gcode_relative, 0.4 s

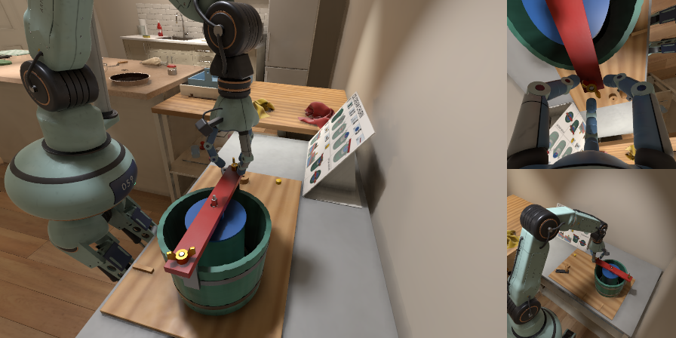R 440 -157 1021, 0 0 -100, -54 84 0, 42, tips 0 -29 147, 25 14 146, -25 14 147. Base. Camera 496 -586 1295, -3 83 -56, 100 6 4

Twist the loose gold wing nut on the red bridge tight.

G91 G1 X-0.1 Y-0.1 Z-2.2 A-0.2 B0.0 C11.6 S27.3
M100 (thumb) 0.0 5.7 0.0
M100 (index) -2.3 -1.2 0.0
M100 (middle) 5.3 -1.8 0.0
